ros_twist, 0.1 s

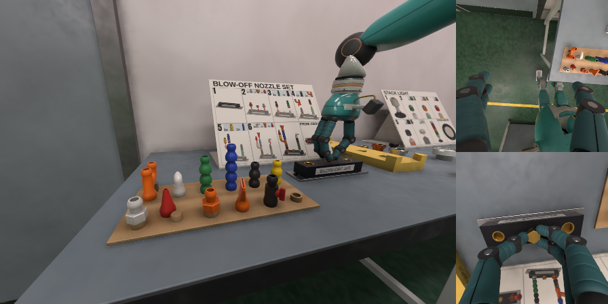R 483 -388 55, 1 5 -100, 7 100 5, 10, tips 0 -13 145, 12 14 146, -12 14 146. L 464 246 338, 0 0 -100, 0 -100 0, 126, tips 0 75 145, 12 -74 147, -12 -74 147. Base. Head -16 15. Camera 189 -25 162, 93 -26 -26, -27 -96 0

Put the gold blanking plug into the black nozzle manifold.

right_twist: {linear: {x: -0.001, y: 0.002, z: 0.009}, angular: {x: -0.02, y: -0.01, z: -1.70}}
right_gripper: {position: 0.000}
right_thumb: {thumb_x: 0.000, thumb_y: 0.000, thumb_z: 0.000}
right_index: {index_x: 0.000, index_y: 0.000, index_z: 0.000}
right_middle: {middle_x: 0.000, middle_y: 0.000, middle_z: 0.000}
left_twist: {linear: {x: 0.000, y: 0.000, z: 0.000}, angular: {x: 0.00, y: 0.00, z: 0.00}}
left_gripper: {position: 0.126}
left_thumb: {thumb_x: 0.000, thumb_y: 0.000, thumb_z: 0.000}
left_index: {index_x: 0.000, index_y: 0.000, index_z: 0.000}
left_middle: {middle_x: 0.000, middle_y: 0.000, middle_z: 0.000}
cmd_vel: {linear: {x: 0.000, y: 0.000}, angular: {z: 0.00}}
head: {pan: 0.00, tilt: 0.00}
